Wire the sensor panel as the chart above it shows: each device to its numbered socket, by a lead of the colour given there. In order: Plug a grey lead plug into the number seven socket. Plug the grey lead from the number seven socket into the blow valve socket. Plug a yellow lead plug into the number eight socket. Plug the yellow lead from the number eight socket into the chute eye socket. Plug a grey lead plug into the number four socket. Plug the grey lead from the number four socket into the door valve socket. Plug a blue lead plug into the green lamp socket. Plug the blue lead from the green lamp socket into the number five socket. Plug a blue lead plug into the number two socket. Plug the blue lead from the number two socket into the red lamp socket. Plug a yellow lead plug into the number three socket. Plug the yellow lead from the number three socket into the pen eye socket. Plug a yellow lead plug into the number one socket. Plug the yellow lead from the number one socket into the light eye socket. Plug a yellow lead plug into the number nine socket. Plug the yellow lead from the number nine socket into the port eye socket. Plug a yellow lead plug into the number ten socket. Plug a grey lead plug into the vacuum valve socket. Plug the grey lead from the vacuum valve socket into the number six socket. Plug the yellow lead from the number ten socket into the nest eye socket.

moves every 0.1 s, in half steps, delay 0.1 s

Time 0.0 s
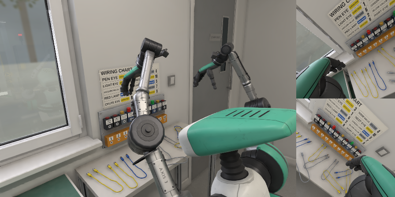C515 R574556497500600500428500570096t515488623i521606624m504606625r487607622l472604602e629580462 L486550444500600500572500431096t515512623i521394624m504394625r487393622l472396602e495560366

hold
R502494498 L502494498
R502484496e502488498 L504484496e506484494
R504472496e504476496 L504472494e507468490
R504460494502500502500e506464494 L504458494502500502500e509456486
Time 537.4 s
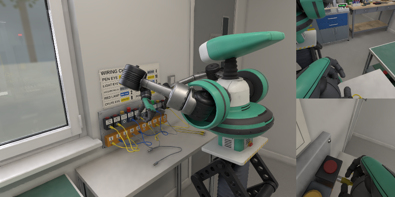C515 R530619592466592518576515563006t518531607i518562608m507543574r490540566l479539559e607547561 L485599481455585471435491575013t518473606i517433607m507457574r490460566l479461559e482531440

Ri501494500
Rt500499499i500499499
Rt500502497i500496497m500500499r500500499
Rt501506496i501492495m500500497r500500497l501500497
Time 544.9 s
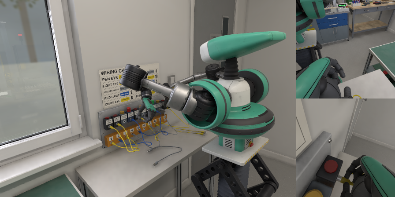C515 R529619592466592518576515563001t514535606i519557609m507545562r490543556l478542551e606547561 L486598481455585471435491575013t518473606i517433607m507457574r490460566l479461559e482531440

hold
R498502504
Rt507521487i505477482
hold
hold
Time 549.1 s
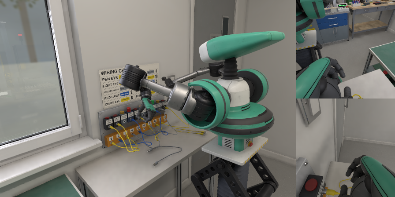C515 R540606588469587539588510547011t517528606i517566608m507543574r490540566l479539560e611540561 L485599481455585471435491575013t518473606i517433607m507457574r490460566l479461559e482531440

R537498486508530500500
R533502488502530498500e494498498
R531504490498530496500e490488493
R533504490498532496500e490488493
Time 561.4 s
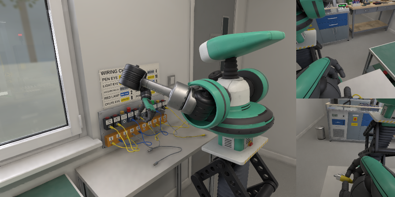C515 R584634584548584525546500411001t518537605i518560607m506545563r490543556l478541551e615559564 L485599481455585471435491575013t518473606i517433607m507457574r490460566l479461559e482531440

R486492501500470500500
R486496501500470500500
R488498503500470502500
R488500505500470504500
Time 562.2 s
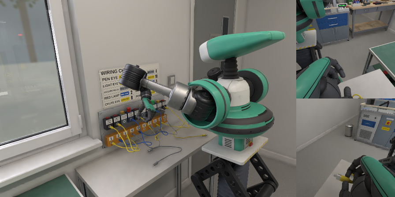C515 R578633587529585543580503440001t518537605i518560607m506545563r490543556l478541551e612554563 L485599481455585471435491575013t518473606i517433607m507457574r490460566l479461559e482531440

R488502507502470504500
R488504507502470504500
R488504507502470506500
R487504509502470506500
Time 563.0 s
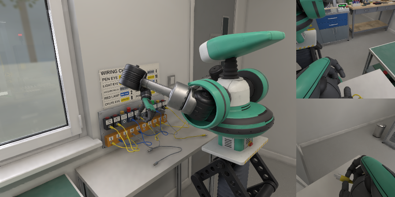C515 R571635591501586552598510482001t518537605i518560607m506545563r490543556l478541551e615550564 L485599481455585471435491575013t518473606i517433607m507457574r490460566l479461559e482531440

R485508511502470504500
R483508511502470504500e514504503
R483506511502470506500e520510505
R483508511502470506500e522512505
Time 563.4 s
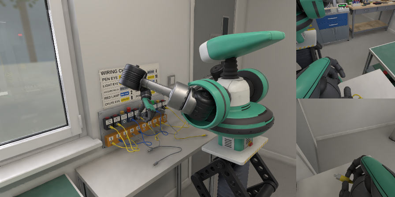C515 R567636594486585551599514504001t518537605i518560607m506545563r490543556l478541551e618550564 L485598481455585471435491575013t518473606i517433607m507457574r490460566l479461559e482531440

R483508511502470504500e526514505
R479508511502470506500e522512503
R475514513500470506500e516512503
R469516512498470506500e506506500
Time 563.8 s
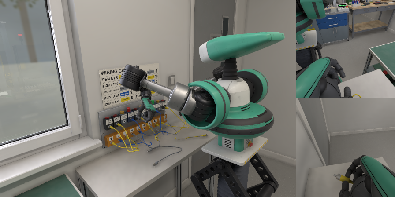C515 R563638596471584547595518526000t518537605i518560607m506545563r490543556l478541551e623553565 L485599481455585471435491575013t518473606i517433607m507457574r490460566l479461559e482531440

R463522512496470506500
R457518512496470508500t500507497i502492496
R458526506496470506500
R458522500498470506500
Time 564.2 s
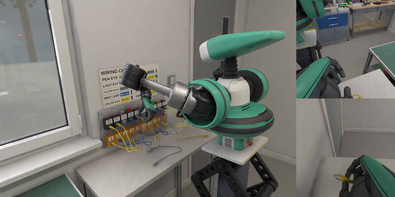C515 R554643598458583537586523546001t518537605i518560607m506545563r490543556l478541551e623554565 L485599481455585471435491575013t518473606i517433607m507457574r490460566l479461559e482531441

R460516492498470508500e506518500
R461510478498474506500e506522500
R458502460498484504500
R457498447
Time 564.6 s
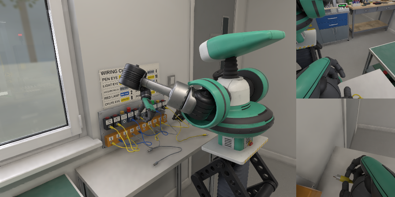C515 R545646596448582525573527563001t517537606i519560607m506545563r490543556l478541551e623558565 L485598481455585471435491575013t518473606i517433607m507457574r490460566l479461559e482531441

R457496449498498500500
R464498460
R477500479t501508496
R486502495
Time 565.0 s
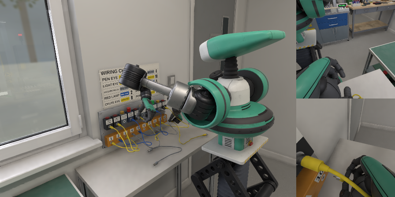C515 R536646586447582522571528565001t517537606i519560607m506545563r490543556l478541551e616559564 L485599481455585471435491575013t518473606i517433607m507457574r490460566l479461559e482531441

R487504509
R489504511
R494502506
R498500502
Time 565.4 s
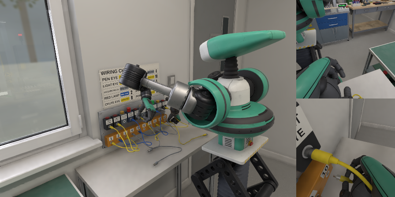C515 R533647587447582522571528565001t517537606i519560607m506545563r490543556l478541551e613560564 L485598481455585471435491575013t518473606i517433607m507457574r490460566l479461559e482531441

hold
hold
hold
hold
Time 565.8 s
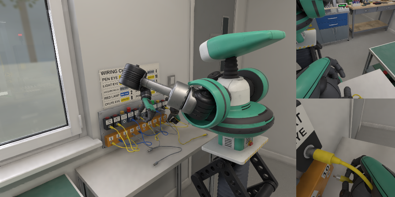C515 R533647587447582522571528565001t517537606i519560607m506545563r490543556l478541551e613560563 L485599481455585471435491575013t518473606i517433607m507457574r490460566l479461559e482531441

R500498500500500498500
hold
R498500500498500498500
hold
R498500502498500498500
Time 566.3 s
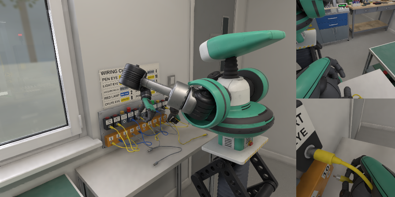C515 R533647587448582522571528565001t517537606i519560607m506545563r490543556l478541551e612560563 L485599481455585471435491575013t518473606i517433607m507457574r490460566l479461559e482531441

R498500502496502498500
R498500502496502498500
R498500504496502498500
R496498504496502496500
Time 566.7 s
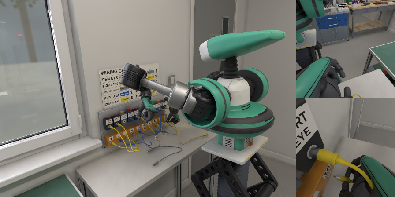C515 R532647587449584521572528563001t517537606i519560607m506545563r490543556l478541551e612561563 L485599481455585471435491575013t518473606i517433607m507457574r490460566l479461559e482531441

R496498504496502496500
R496500504496500496500
R496500506496500496500
R496498506
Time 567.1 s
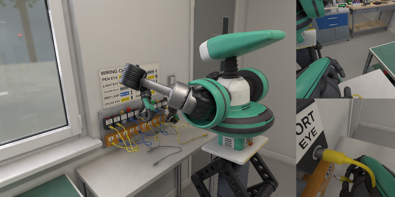C515 R532647588451585519573528562001t517537606i519560607m506545563r490543556l478541551e610561563 L485599481455585471435491575013t518473606i517433607m507457574r490460566l479461559e482531441

R496498504
R498500506
R498500506
R496498504
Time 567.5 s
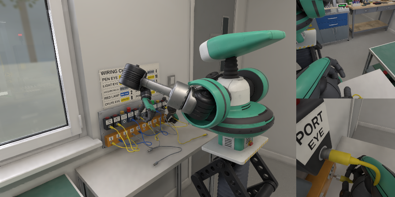C515 R531648589452586519574527562001t517537606i519560607m506545563r490543556l478541551e609561562 L485599481455585471435491575013t518473606i517433607m507457574r490460566l479461559e482531441

R496498502
R498498504
R498498504
R500500500
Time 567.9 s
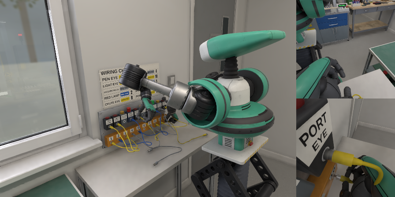C515 R530647589452586519574527562000t517537606i519560607m506545563r490543556l478541551e609561562 L485598481455585471435491575013t518473606i517433607m507457574r490460566l479461559e482531441

hold
hold
hold
hold
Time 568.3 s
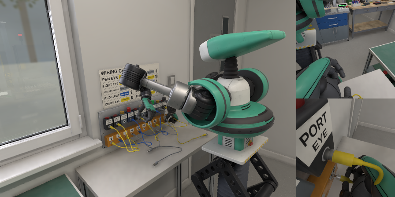C515 R530648589452586519574527562000t517537606i519560607m506545563r490543556l478541551e609561562 L485599481455585471435491575013t518473606i517433607m507457574r490460566l479461559e482531441

hold
R500498500
R498498500
R498498502
R496496502
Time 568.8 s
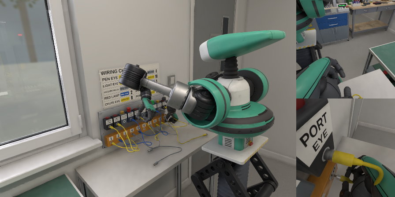C515 R530647589452586519574527562000t517537606i519560607m506545563r490543556l478541551e609561562 L485599481455585471435491575013t518473606i517433607m507457574r490460566l479461559e482531441

R496496504
hold
R496498504
R496498504498500500500
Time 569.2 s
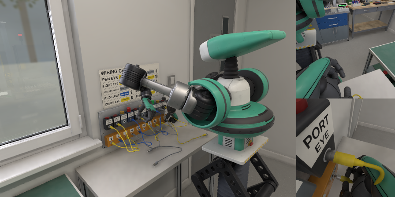C515 R530647590452586519574527562000t517537606i519560607m506545563r490543556l478541551e608561562 L486598481455585471435491575013t518473606i517433607m507457574r490460566l479461559e482531441

hold
hold
Rt503512493i502488493
R498498504496500502500t503515491i502485492
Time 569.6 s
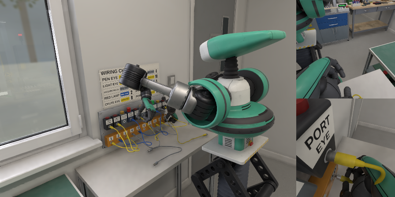C515 R530647590452586519574528561000t517537605i519560607m506545563r490543556l478541551e608561562 L486598481455585471435491575013t518473606i517433607m507457574r490460566l479461559e482531441

R496498506496500504500
R496496506496500504500
R496496504496500504500i501485491
R494496504494500506500t503515491
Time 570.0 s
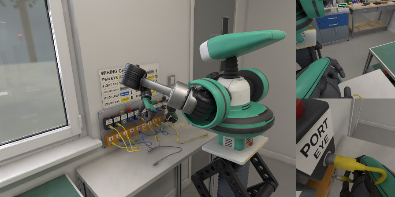C515 R530647590451585517574531560000t517538605i521560608m506545563r490543556l478541551e609561562 L486598481455585471435491575013t518473606i517433607m507457574r490460566l479461559e482531441

R496498504494500506500
R496498506494500504500
R496498506496500504500
hold
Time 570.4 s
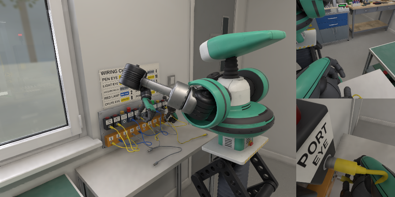C515 R529647590448584514573535559000t516538605i518560607m506545563r490543556l478541551e611562563 L486598481455585471435491575013t518473606i517433607m507457574r490460566l479461559e482531441

hold
Rt504518489i504483490
Rt504520487i504481488
R496496508
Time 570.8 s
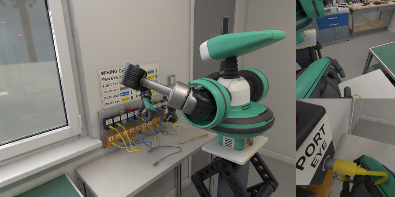C515 R529647590447584514572536559000t516538605i518560607m506545563r490543556l478541551e611562563 L486598481455585471435491575013t518473606i517433607m507457574r490460566l479461559e482531441

Ri504480487
hold
R494498508
hold
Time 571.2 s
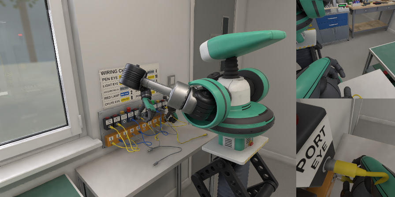C515 R529647590447584514572536559000t515538605i519560607m506545563r490543556l478541551e611562563 L486598481455585471435491575013t518473606i517433607m507457574r490460566l479461559e482531441

R494496508
hold
hold
hold
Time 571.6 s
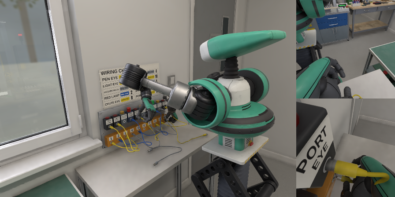C515 R529647590447584514572536559000t515538605i519560607m506545563r490543556l478541551e611562563 L486598481455585471435491575013t518473606i517433607m507457574r490460566l479461559e482531441

hold
R494496508
hold
R491496510
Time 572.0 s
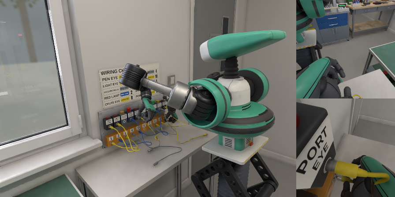C515 R529647590447584514572536559000t515538605i519560607m506545563r490543556l478541551e611562563 L486598481455585471435491575013t518473606i517433607m507457574r490460566l479461559e482531441

R491498510
hold
hold
hold
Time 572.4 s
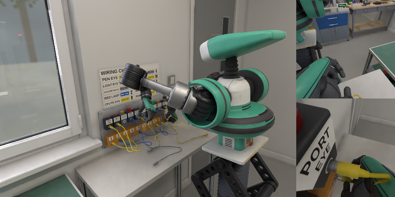C515 R529647591447584514572536559000t515538605i519560607m506545563r490543556l478541551e611562563 L486598481455585471435491575013t518473606i517433607m507457574r490460566l479461559e482531441

hold
R494498508
hold
R494498508
R492498508
hold
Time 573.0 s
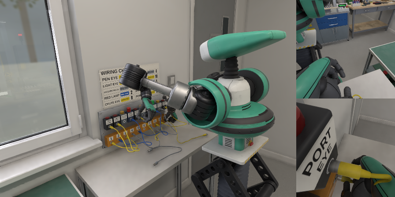C515 R528647591447584514572536559000t515538605i519560607m506545563r490543556l478541551e611562563 L486598481455585471435491575013t518473606i517433607m507457574r490460566l479461559e482531441

hold
R494498508
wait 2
R494498506
hold
R496498504
hold
R498498502
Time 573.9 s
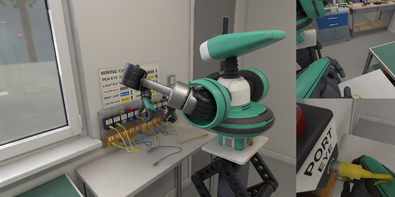C515 R528647591447584514572536559000t515538605i519560607m506545563r490543556l478541551e610562563 L486598481455585471435491575013t518473606i517433607m507457574r490460566l479461559e482531441

hold
hold
R498498502
hold
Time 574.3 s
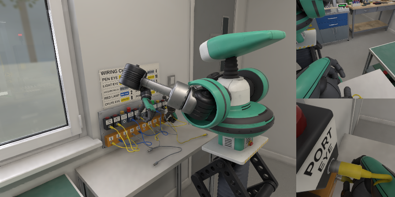C515 R528647591447584514572536559000t515538605i519560607m506545563r490543556l478541551e611562563 L485598481455585471435491575013t518473606i517433607m507457574r490460566l479461559e482531441

hold
Rt505519488i503481488
R500498500t505516491i503484491
Rt504513492i502486492
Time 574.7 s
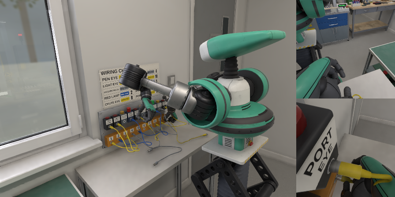C515 R528647591447584514572536559000t515538605i519560607m506545563r490543556l478541551e611562563 L485598481455585471435491575013t518473606i517433607m507457574r490460566l479461559e482531441

R502500498t504512493i503487493
Rt503511494i502488494
R504498498i502489494
Rt502510495
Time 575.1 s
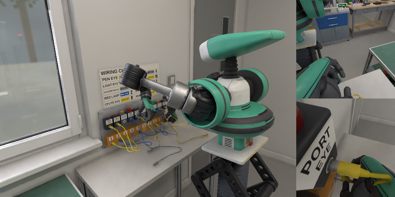C515 R528647591447584514572536559000t516537606i518560608m506545563r490543556l478541551e611562563 L485599481455585471435491575013t518473606i517433607m507457574r490460566l479461559e482531441

R504498496i502490495
R504498496
Rt502509495
hold
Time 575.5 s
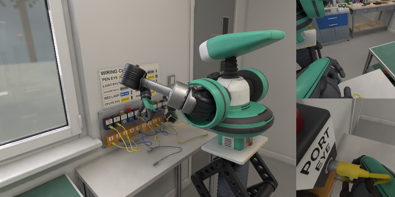C515 R529647591447584514572536559000t517537606i519560608m506545563r490543556l478541551e611562563 L485599481455585471435491575013t518473606i517433607m507457574r490460566l479461559e482531441

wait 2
R504498496
R506500494
hold
R508498494
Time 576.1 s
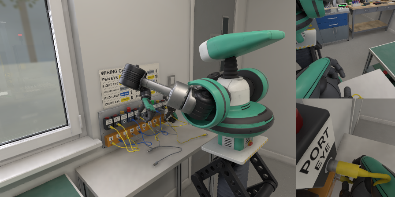C515 R529647591447584514572536559000t518537606i518560608m506545563r490543556l478541551e612561563 L485599481455585471435491575013t518473606i517433607m507457574r490460566l479461559e482531441

R508498492
hold
hold
Rt500511494
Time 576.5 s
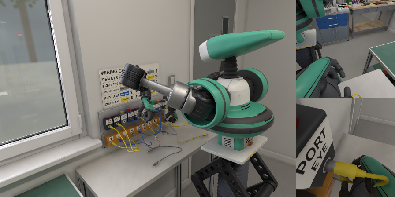C515 R529647590447584514572536559001t519537607i518560608m506545563r490543556l478541551e612561563 L485599482455585471435491575013t518473606i517433607m507457574r490460566l479461559e482531441

R506500492t500512493i502490494
R508500492i502489494
hold
R506498492
R507498490
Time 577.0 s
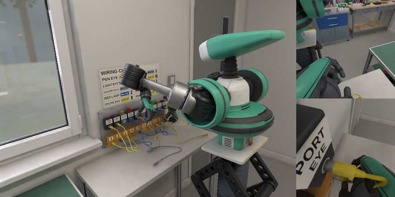C515 R529647590447584514572536559001t519537607i519560608m506545563r490543556l478541551e612561563 L485599482455585471435491575013t518473606i517433607m507457574r490460566l479461559e482531441

hold
hold
hold
R506500494
R504500496
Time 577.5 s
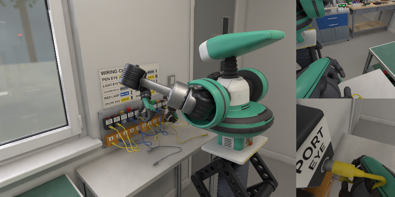C515 R530647590447584514572536559000t519537607i519560608m506545563r490543556l478541551e612561563 L485599482455585471435491575013t518473606i517433607m507457574r490460566l479461559e482531441

R502500498t500511494i501490494
hold
R500500500
R500500502i502491495
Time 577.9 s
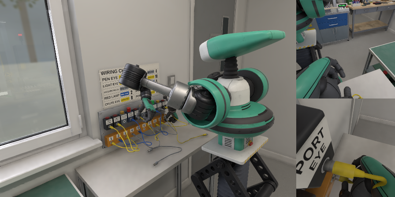C515 R529647590447584514572536559000t518537607i518560608m506545563r490543556l478541551e612561563 L485599481455585471435491575013t518473606i517433607m507457574r490460566l479461559e482531441

R498500504
R496500504
R496500506
R496500506
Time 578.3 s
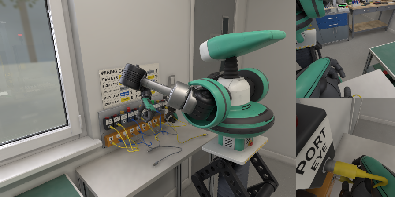C515 R529647590447584514572536559000t517537606i518560608m506545563r490543556l478541551e612562563 L486598481455585471435491575013t518473606i517433607m507457574r490460566l479461559e482531441

hold
hold
R494498506t503515491i503485491m500500501r500500501
Rt504522486i504480486
R494498508t504522485i505479485
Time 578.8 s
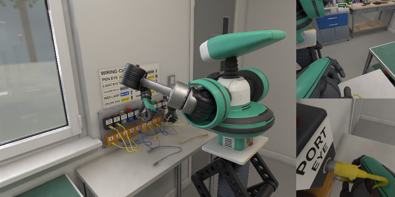C515 R529647590447584514572536559000t516537606i518560608m506545563r490543556l478541551e611562563 L486598481455585471435491575013t518473606i517433607m507457574r490460566l479461559e482531441

Rm500500499r500500499
R493498510
hold
R491498510
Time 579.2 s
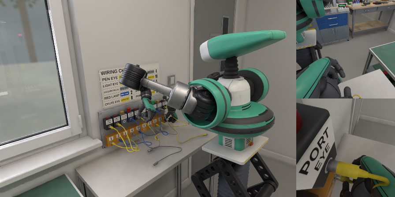C515 R529647591447584514572536559000t516537606i518560608m506545563r490543556l478541551e611562563 L486598481455585471435491575013t518473606i517433607m507457574r490460566l479461559e482531441

hold
R491500510
R491498512
R491498512
R489498513
hold
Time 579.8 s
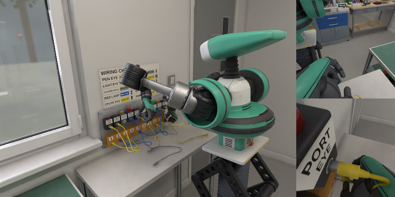C515 R528647591447584514572536559000t516538606i518560608m506545563r490543556l478541551e611562563 L486598481455585471435491575013t518473606i517433607m507457574r490460566l479461559e482531441

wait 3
R491498510
hold
R494498508
hold
hold
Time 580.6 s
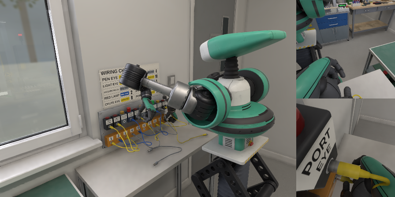C515 R528647591447583514572536559000t515538606i518560608m506545563r490543556l478541551e611562563 L486598481455585471435491575013t518473606i517433607m507457574r490460566l479461559e482531441

R494498506
hold
hold
R498502502
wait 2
R498500502
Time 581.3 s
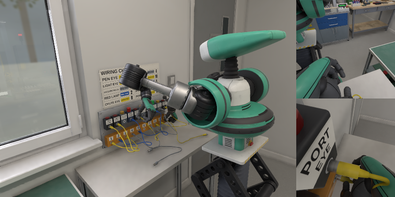C515 R528647591447583514572536559000t516538606i518560608m506545563r490543556l478541551e611562563 L485598481455585471435491575013t518473606i517433607m507457574r490460566l479461559e482531441

R500500500500500500500
hold
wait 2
Rt505521486i505479486
Rt503514492i503485491m500500503r500499502l500499501
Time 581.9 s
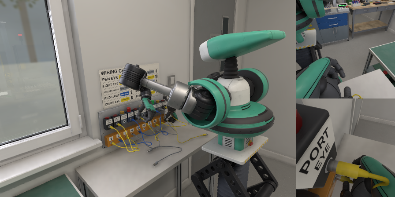C515 R528647591446583515572536559000t516538606i518560608m506545563r490543556l478541551e611562563 L485599481455585471435491575013t518473606i517433607m507457574r490460566l479461559e482531441

Rt502501498i501497497m500498507r500498506l501498506
Rt501492502i499504500m500499507r500499506l501498507
Rt501490502i499505499m500500506r500499504l500499506
Rt501490503i499506500m500500506r500500502
